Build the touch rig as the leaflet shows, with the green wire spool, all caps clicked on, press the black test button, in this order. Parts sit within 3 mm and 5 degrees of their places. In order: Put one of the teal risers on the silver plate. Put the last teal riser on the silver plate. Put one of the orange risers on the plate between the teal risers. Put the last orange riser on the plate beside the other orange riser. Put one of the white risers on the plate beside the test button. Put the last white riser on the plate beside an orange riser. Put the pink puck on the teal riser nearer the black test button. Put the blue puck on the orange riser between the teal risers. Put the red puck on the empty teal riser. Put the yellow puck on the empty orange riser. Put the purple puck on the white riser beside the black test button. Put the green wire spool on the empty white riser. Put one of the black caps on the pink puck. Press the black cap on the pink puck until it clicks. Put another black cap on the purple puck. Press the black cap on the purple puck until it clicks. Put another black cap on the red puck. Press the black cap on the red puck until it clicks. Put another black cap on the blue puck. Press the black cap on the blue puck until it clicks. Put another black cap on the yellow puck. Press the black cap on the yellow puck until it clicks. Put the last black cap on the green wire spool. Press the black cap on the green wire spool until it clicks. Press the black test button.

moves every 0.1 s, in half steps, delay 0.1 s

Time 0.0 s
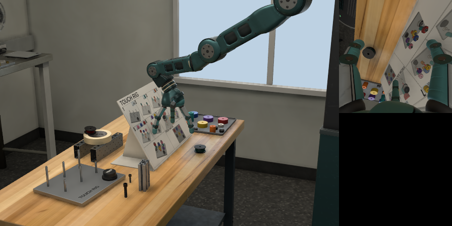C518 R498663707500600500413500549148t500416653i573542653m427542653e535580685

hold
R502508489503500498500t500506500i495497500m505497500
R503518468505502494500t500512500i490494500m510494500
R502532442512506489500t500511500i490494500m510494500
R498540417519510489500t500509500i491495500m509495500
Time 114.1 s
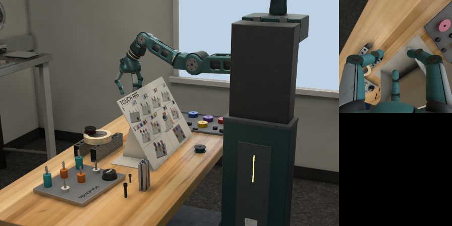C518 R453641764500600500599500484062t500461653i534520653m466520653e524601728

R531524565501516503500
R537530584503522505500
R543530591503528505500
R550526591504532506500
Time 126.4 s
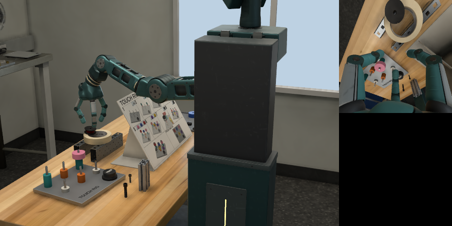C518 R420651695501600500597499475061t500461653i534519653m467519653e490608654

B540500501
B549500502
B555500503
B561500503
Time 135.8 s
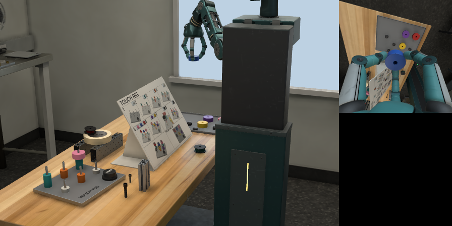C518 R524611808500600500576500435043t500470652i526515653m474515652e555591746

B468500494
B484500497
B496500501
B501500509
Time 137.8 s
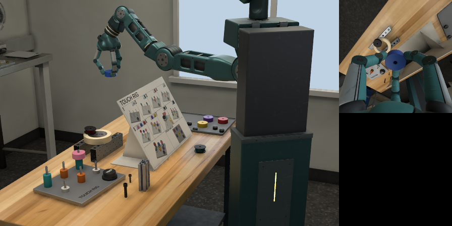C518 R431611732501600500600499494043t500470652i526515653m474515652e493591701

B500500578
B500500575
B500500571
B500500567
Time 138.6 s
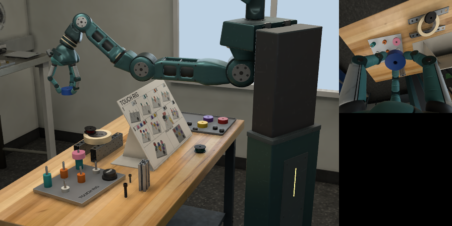C518 R403611666501600500594499535043t500470652i526515653m474515652e472591663

B500500532
B500500524
R502500502500502500500 B500500515
R502500504 B500500507
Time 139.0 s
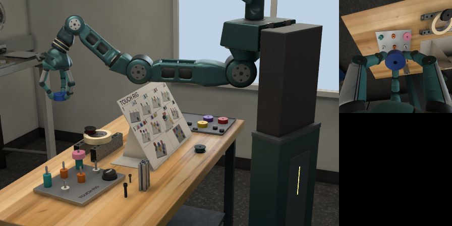C518 R400611649500600500589499545043t500470652i526515653m474515652e470591654

hold
hold
hold
hold
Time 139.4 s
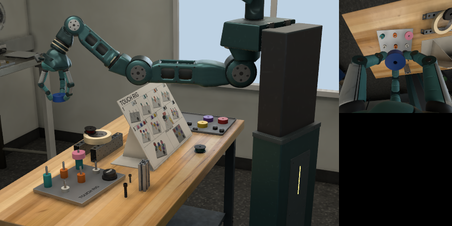C518 R400611647500600501589499545043t500470652i526515653m474515652e470591652

R500520500
R500544500500498500500t500513495m516490493
R498572502500496500500
R496592502500494500500
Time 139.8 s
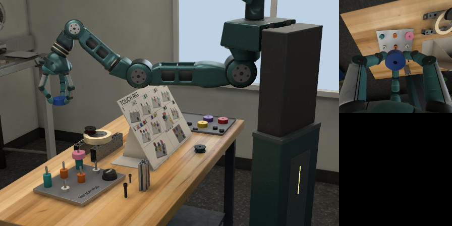C518 R400616647500600501589499546043t500470652i526515653m474515652e470596652

R496606502500494498500
R498606502500494500500
R496604502500494502500
R496604502500494502500
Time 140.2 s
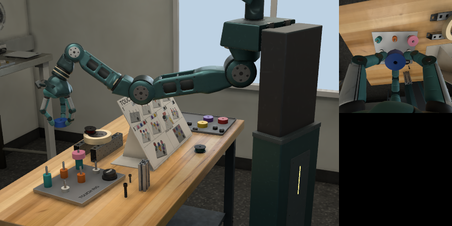C518 R399638648501600501587499549043t500470652i526515653m474515652e472611653

R496604502500494500500
R498598502500494500500
R498576502
R500552502500498500500
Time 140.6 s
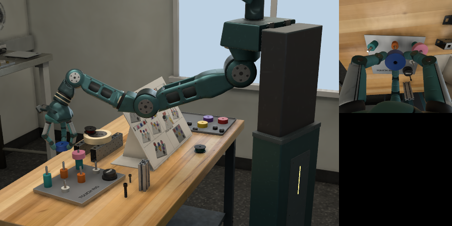C518 R398660648501600501585499553043t500470652i526515653m474515652e476622653

R500524502
hold
hold
hold
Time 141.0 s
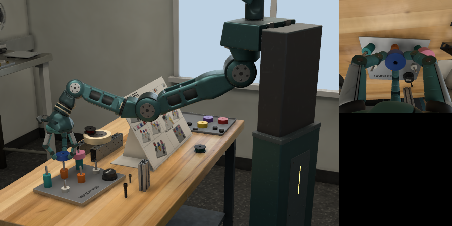C518 R398667649501600501584499554043t500470652i526515653m474515652e477625653

hold
R500506498
R500514496m516489493
R500518498m516489493
R500518500m516489493
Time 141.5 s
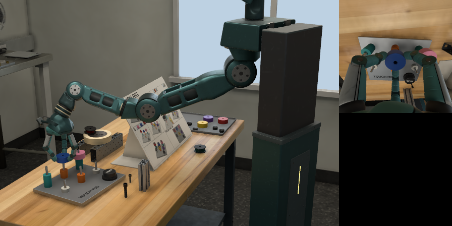C518 R398669648501600501584499554043t500470652i526515653m474515652e477625653

R500524500m516489493
R500532500t500510497i487493495m512492495
R500532500t500503499i496497499m504497499
R502526500t500499500i501500500m499500500
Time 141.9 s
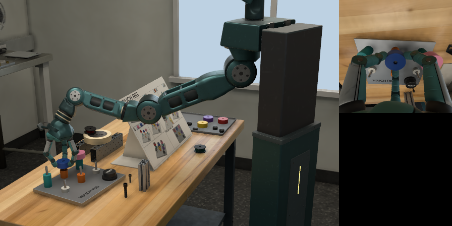C518 R398675648501600501584499554044t500470652i526515653m474515652e478627653

Rt500499500m499501500
R500502500t500499500i501501500m499501500
Rt500498500i502501500m498501500
Rt500494500i506503500m495503500
Rt500494500m495503500
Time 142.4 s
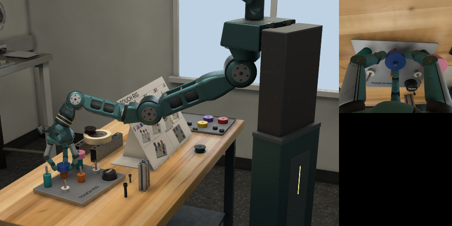C518 R398677648501600501584499554049t500467652i528516653m472516653e478628653

hold
hold
R502484500
R504460498500500502500
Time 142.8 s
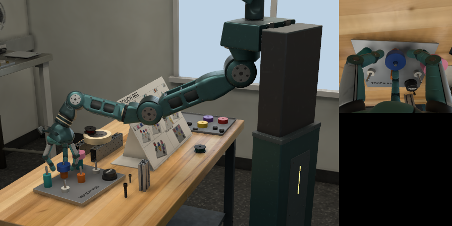C518 R398677648501600501584499554060t500461652i533519653m467519653e478628653

R518440492500500506500
R540428484500500508500
R558428480500502510500
R568434478498504514500
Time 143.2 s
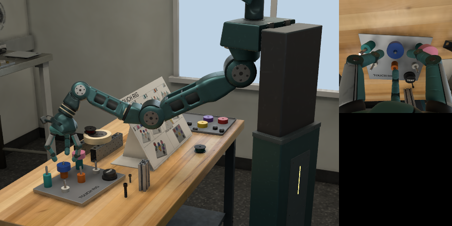C518 R402666646496600501584503554061t500461652i533519653m467519653e481633652

R576440478498504518500
R586438482498506522500
R590432492496510526500
R588428506496512528500
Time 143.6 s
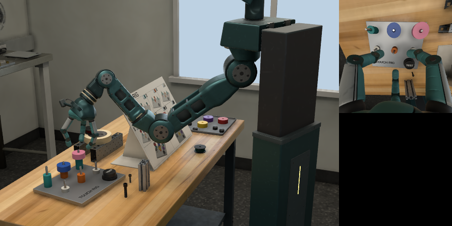C518 R418651642481598500584516551061t500461652i533519653m467519653e489645650

R580424520496514530500
R566422538496516530500
R552422556496520528500
R540426572498522526500
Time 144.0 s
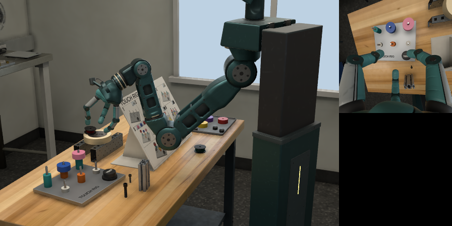C518 R435635646458591500583538541061t500461652i533519653m467519653e494651652

R532432582500522524500
R524438590504522520500
R520448596506522516500
R522456600506522514500
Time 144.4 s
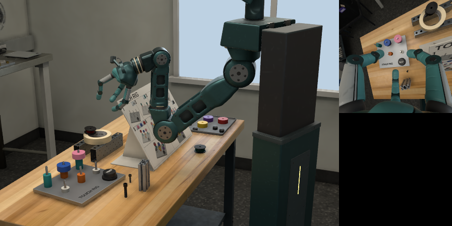C518 R442619663443582508580553528061t500461652i533519653m467519653e493648663

R524466602508522510500
R528474604508520506500
R534484602508520502500
R542492602508520500500
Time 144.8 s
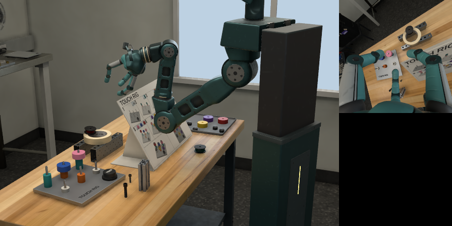C518 R447612686439576521579558519061t500461652i533519653m467519653e495644677

R550502598508520498500
R556510594506520496500
R562518588504520494500
R568524584504520492500
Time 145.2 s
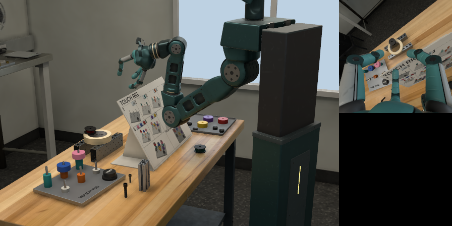C518 R457611708444575534582557509061t500461652i533519653m467519653e503644691

R572528578502520490500
R574532574500520488500
R578534570498520488500
R580538566498520488500
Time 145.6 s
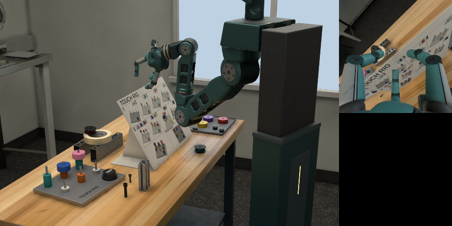C518 R473617725455578543586551498061t500461652i533519653m467519653e515647699

R582540562496520490500
R582540560494520490500
R584540558494522488500
R586544556492522488500
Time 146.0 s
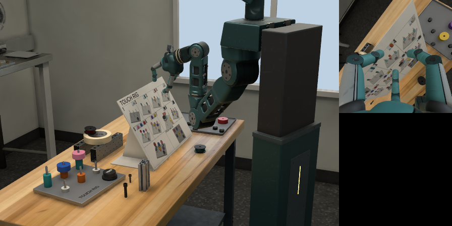C518 R491626739468583546588544483061t500461652i533519653m467519653e529652703

R586544556490522490500
R586544556490522492500
R586544554488522492500
R584544554488522492500
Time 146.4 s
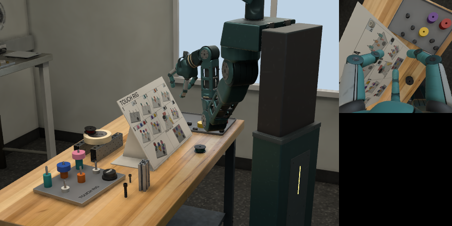C518 R510636752481588544587535466061t500461652i533519653m467519653e541655703

R584544556486522492500
R584544558484520494500
R584542560484520496500
R582542562484520496500
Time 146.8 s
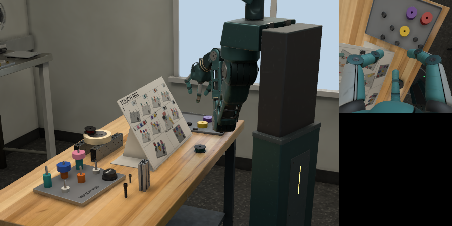C518 R529646763492593535582526449061t500461652i533519653m467519653e551655704

R580542566484520496500
R576542570482520496500
R572542576480518498500
R564542582480516498500
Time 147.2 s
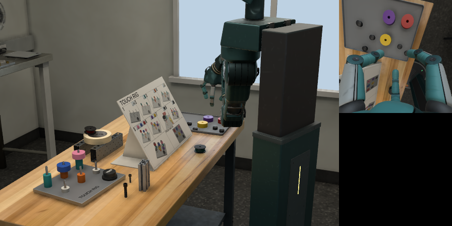C518 R547655777499597522574516434061t500461652i533519653m467519653e559651709

R554540584480514498500
R536540578482510500500
R522538572486508500500
R512540556490506500500
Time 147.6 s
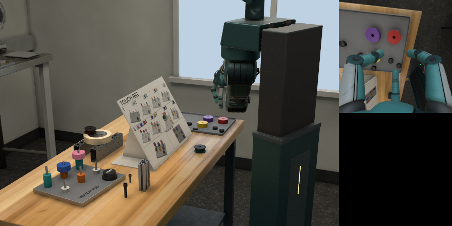C518 R559665794501600506567504426061t500461652i533519653m467519653e564638719

R504540538494502500500
R498532520498500500500
R496514510
hold
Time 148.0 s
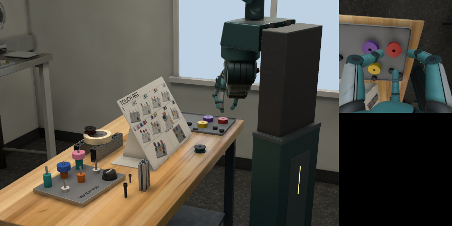C518 R561673803500600499565499424061t500461652i533519653m467519653e565627725

hold
hold
hold
hold
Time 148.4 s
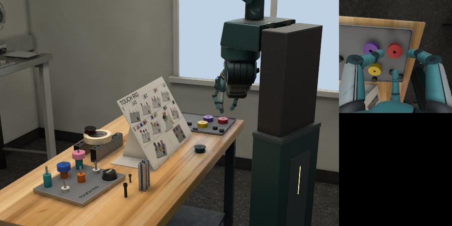C518 R561674803501600500565499424061t500461652i533519653m467519653e564627725

R496500500
hold
hold
hold
R500522498
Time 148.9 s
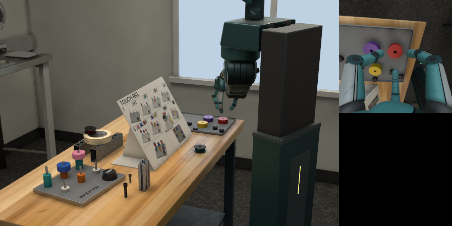C518 R560674803501600500565499424061t500461652i533519653m467519653e564627725

R500544498
R498552498
R498546500t500503500i496498500m503498500
R498540500t500508500i492495500m508495500
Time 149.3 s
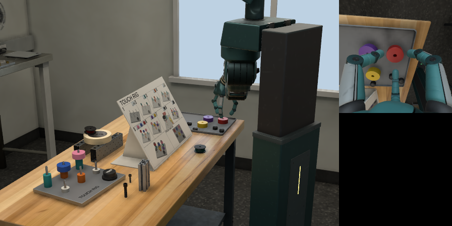C518 R560681803501600499565499424061t500461652i533519653m467519653e564629724

R500530500t500512500i488493500m511494500
R500514500t500512500i488493499m511494499
Rt500501500i497498499m503498499
Rt500505497i492495496m508495496
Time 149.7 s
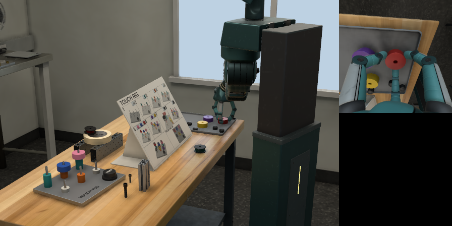C518 R560687803500600500565500424045t500469653i526515654m473516654e564629724

Rt500510495i485492493m514492493
Rt500514494i481489491m518490492
Ri482490492
Rt500513496
hold
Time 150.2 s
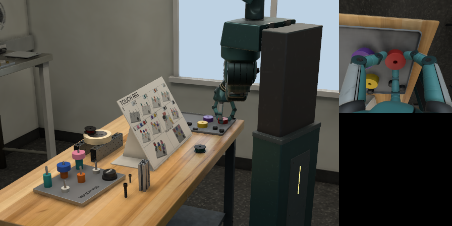C518 R560687803500600500565500424043t500470652i526515653m474515652e564630724

hold
R500482500
R494458500
R476432496500498500500
R456418488498494500500
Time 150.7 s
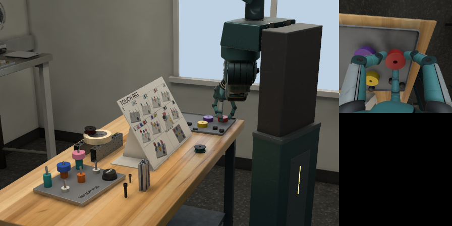C518 R560683803500600500565499424043t500470652i526515653m474515652e564630724

R442416482498492500500
R434420478498492500500
R432424472498492500500
R432426470498490500500
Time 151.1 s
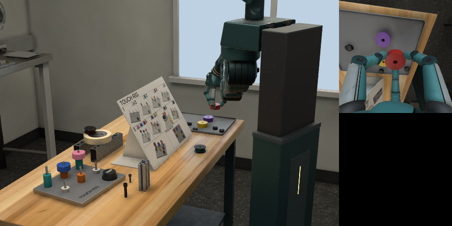C518 R548666799501600499569499427043t500470652i526515653m474515652e558630725

R432426468500490500500
R434424466500490500500
R434422466500490500500
R434422468500490500500
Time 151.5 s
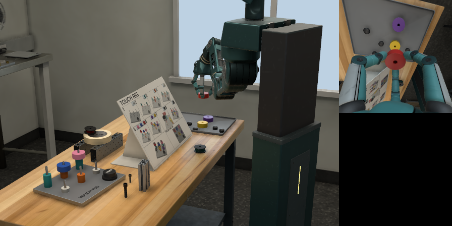C518 R534650792501600500574499432043t500470652i525515653m474515652e550628725

R434424468500490500500
R432424470500492502500
R430426470500492502500
R428430470500490500500
